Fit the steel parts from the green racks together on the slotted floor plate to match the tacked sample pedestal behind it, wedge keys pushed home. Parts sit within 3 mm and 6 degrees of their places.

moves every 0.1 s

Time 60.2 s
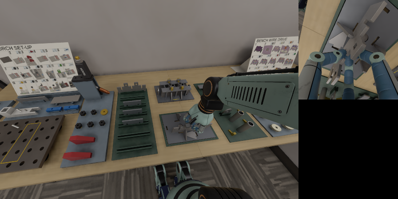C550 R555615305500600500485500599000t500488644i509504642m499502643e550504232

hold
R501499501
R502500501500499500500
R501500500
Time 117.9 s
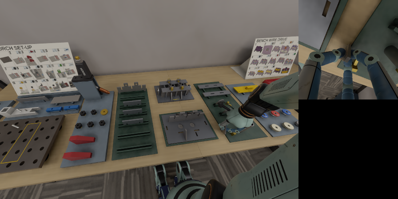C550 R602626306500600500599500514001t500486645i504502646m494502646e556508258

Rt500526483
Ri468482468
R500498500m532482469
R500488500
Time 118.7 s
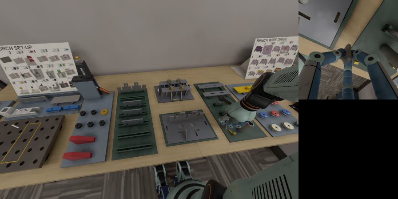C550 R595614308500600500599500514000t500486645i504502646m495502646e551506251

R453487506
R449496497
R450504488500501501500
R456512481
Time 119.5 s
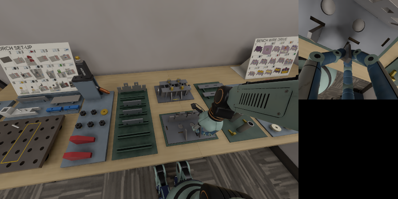C550 R566622300500600499599500513000t500486645i504502646m495502646e548505235

hold
hold
hold
R500502502500498500500
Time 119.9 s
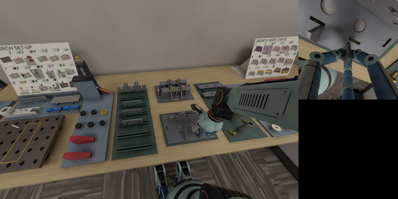C550 R566623300500600499599500513000t500486645i504502646m495502646e548505235

R500504503500497500500
R501504502500498500500
R501503500
R500503500
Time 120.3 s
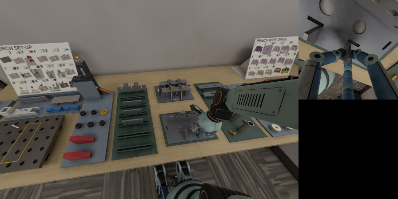C550 R566624300500600499599500516000t500486645i504502646m495502646e548505237

R500503500
R500504500
R500504500
R500503500
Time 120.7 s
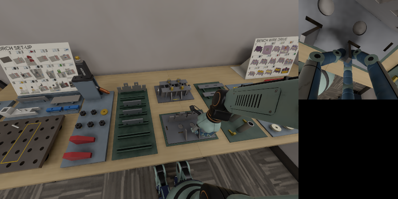C550 R566626300500600499599500516000t500486645i504502646m495502646e548505239

R500502500
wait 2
Rt500520489i474485478m526486479
Rt500507497i490494494m510495494
Rt500499500i501500500m499500500
Rt500497500i503501500m497501500
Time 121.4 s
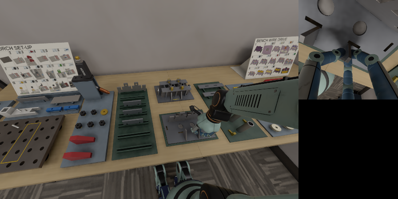C550 R566626301500600499599500516004t500484646i506503647m493503646e548505239

Rt500495499i504502499m496502499
Rt500492500i510506500m491506500
Rt500491501i511507500
Rt500497502i509505501m493505501
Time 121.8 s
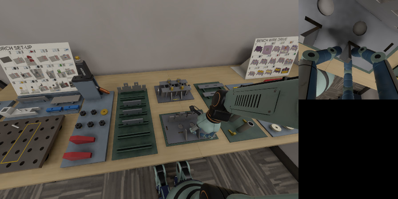C550 R566626300500600499599500516023t500476646i515509646m485508646e549505239

Rt500503501i504502501
hold
hold
hold
R500498500
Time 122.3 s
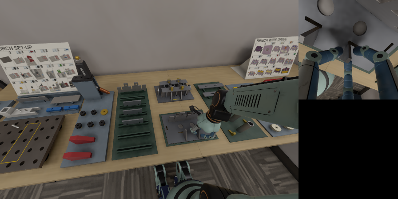C550 R566626300500600499599500516024t500480646i517510647m483510646e549505239

R500489500
R499478500t500497500i503502500m497502500
R494469504500497500500
R487464510500494500500
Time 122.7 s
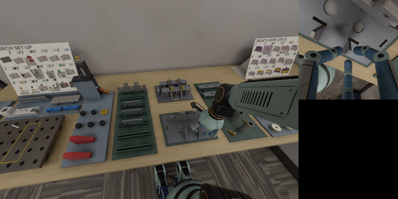C550 R565618301500600500598500518028t500478646i519511647m481511646e547505233

R477467519500490500500
R469473526500486500500
R464480530499483500500
R462484531499482501500
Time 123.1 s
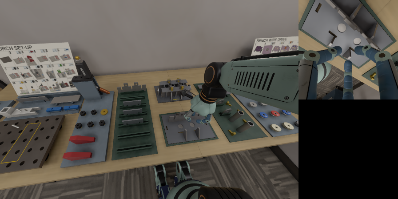C550 R552605311501600500593499537030t500477646i520512647m480511647e551504234

R462488531500482501500
R462491531500483501500
R462493531500483501500
R461495531500482501500
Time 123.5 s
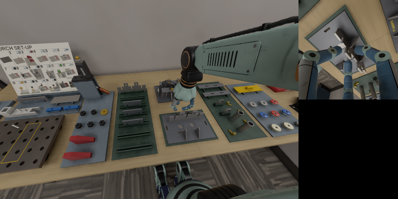C550 R536600325501600499580500560030t500477646i520512647m480511647e552505246

R461496531500482501500
R461496532500482501500
R462497531500482501500
R462499531501482501500
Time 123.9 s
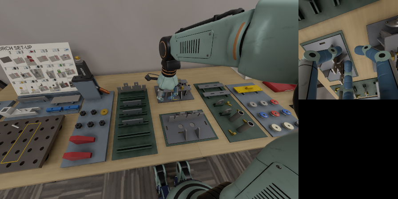C550 R519598338501600499561500579030t500477646i520512647m480511647e548509261

R462500531501483501500
R462500531500483501500
R462501531500482501500
R462502531501482501500
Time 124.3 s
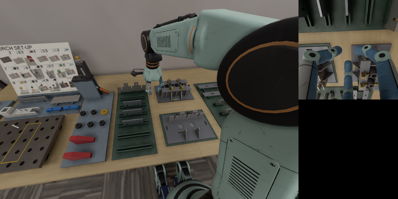C550 R502598351501600499538501593030t500477646i520512647m480511647e539516276

R462502531501482501500
R461503531500482500500
R462505531500483500500
R463507530501483501500
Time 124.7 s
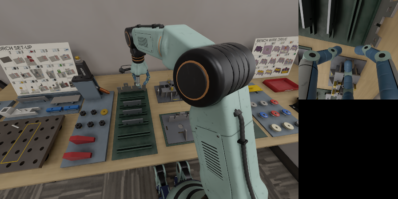C550 R485599365501600499512501599030t500477646i520512647m480511647e528529291

R464508529501483501500
R467510527501485500500
R475512521500488500500
R484513513500493501500
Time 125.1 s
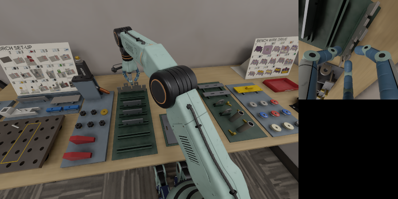C550 R471603376501600499489501599030t500477646i520512647m480511647e516549303

R494508506501497501500
R499502502
hold
R500500500500500500500
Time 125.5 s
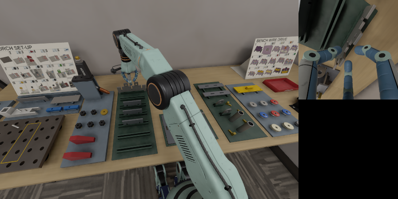C550 R469605378500600500486500599030t500477646i520512647m480511647e515552304

R500501500
R499507501
R498515501
R498519501
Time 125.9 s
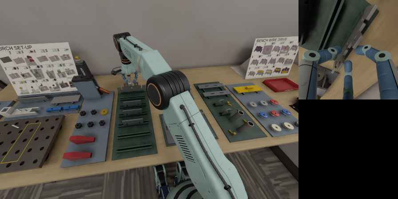C550 R469610378500600500486500599030t500477646i520512647m480511647e514552304

R499518500t500504500i496498500m504498500
R500517500t500507498i490494496m509495497
R500516500t500503500i497498500m503498500
R500510500t500508497i489494495m510494495
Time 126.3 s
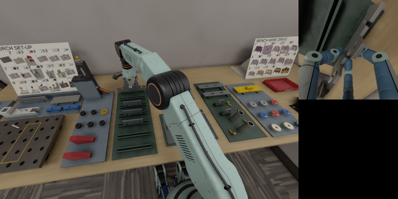C550 R469617378500600500486500599018t500482646i514508646m485508645e515552304

Rt500498501i502501501m498501501
Rt500498501i503502501
Rt500501502i500500503m499500503
Rt500503501
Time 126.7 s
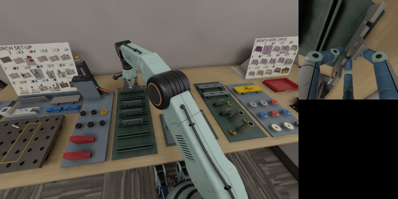C550 R469617378500600500486500599017t500483647i514508647m485508647e515552304

Rt500505500i496498500m503498500
Rt500505500i495497500m505497500
Rt500505500i495497500m505497500
Rt500503500i495497500
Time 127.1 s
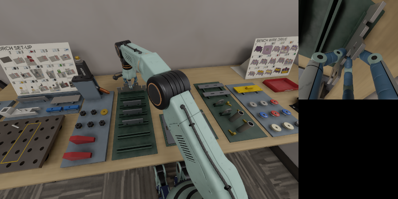C550 R469617378500600500486500599008t500487647i509506648m489506647e515552304

Rt500499499i500499499m506497499
Rt500499499m506496499
Rt500502499i498498499m504497499
Rt500513494i484490490m512491491
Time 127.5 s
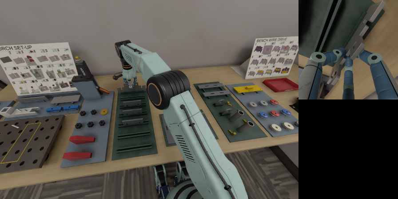C550 R469617378500600500486500599006t500487647i509506647m493505648e515552304

Rt500524487i472483479m525484478
Rt500530480i466479468m532480467
Ri468480469m531481469
hold
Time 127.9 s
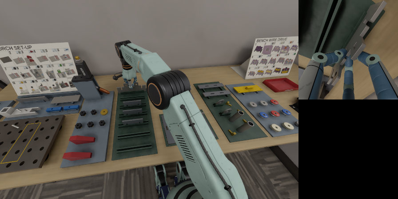C550 R469617378500600500486500599000t500489646i505504645m495504646e515552304

R500497500
R500487501
R501475500
R508466494
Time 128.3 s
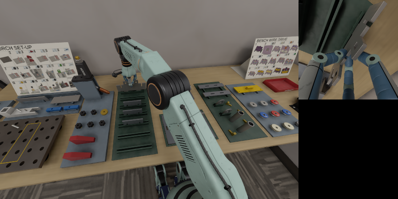C550 R469611378500600500486500599000t500490646i505505645m495504646e515552304

R517460486
R528462477
R534469472
R537475469
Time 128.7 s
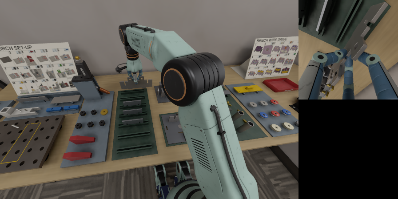C550 R481597368500600500486500599000t500490646i505504645m495504646e524534294

R538479468
R539482467
R540485467
R541487466
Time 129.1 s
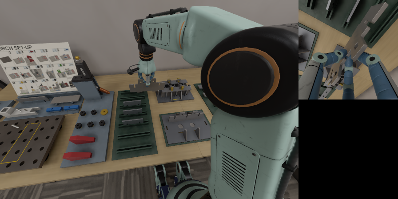C550 R499591353500600500486500599000t500490646i505504645m495504646e537518278

R540489466
R540492466
R541494465
R541496465
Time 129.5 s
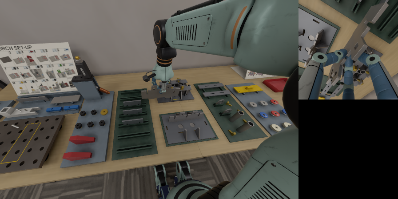C550 R517589338499600500486500599000t500490646i505504645m495504646e547509261

R541498466
R540501467
R540504467
R541508466499500499500
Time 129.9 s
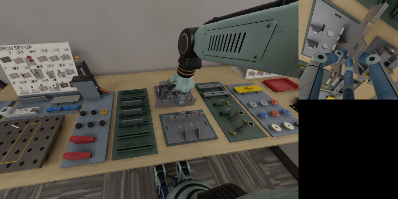C550 R535591324499600500486500599000t500490646i505504645m495504646e553505244

R540512467
R537519470
R533525473
R527532478
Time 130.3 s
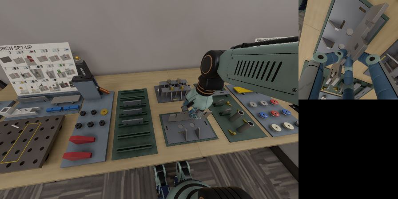C550 R550601311499600500486500599000t500490646i505504645m495504646e552504231

R520537484
R511532492
R504523498
R501511500
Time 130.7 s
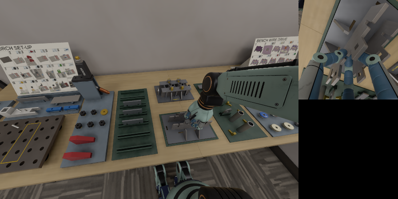C550 R554614307500600500486500599000t500490646i505505645m495504646e551504234

R500502500
hold
hold
R501501496500498500500
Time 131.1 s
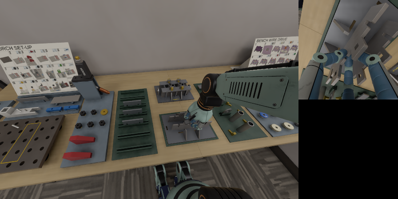C550 R554614307500600500486500599000t500490646i505505645m495504646e551504234

R501503492500496500500
R501502493500497500500
R500501496
R500502498
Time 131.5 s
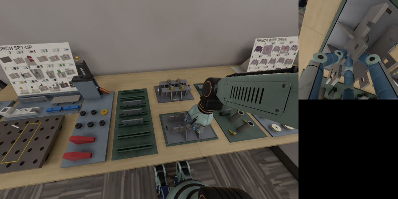C550 R555616305500600500483500598000t500490646i505505645m495504646e550504233

R500501499
R500501500
R500502500
R500502500
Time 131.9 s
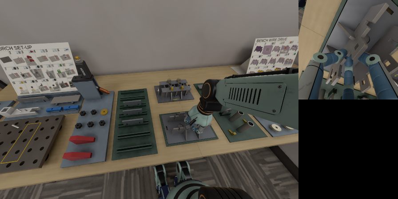C550 R555618304500600500483500598000t500490646i505505645m495504646e551504234

R500502500
R500501500
R500500500
hold
